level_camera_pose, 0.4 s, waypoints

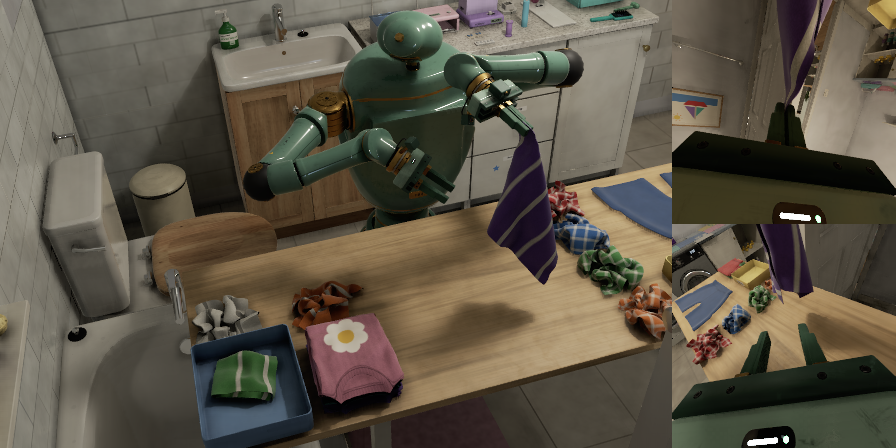R 195 987 1360, 80 47 -37, -42 0 -91, 40. L 346 776 1282, 54 31 -78, 82 0 57, 2. Base. Camera 1243, -4 62 79, 100 7 0
R549747590580547463458500409040 L587694571554531422582500557002 B500500500

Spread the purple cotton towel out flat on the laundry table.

L587694571554531422582500557003
